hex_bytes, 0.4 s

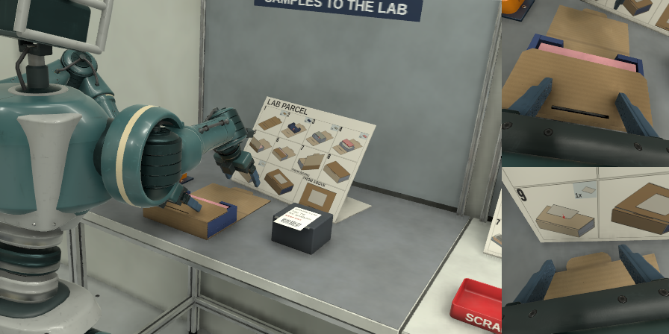R 9 619 1587, 31 82 48, 84 0 -54, 95. L -151 598 1338, 42 63 65, 84 0 -54, 95. Base. Camera 665, 2 34 94, 100 -6 0

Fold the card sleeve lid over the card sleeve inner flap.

7E680C84180080080022E80080080080080080022E800800800
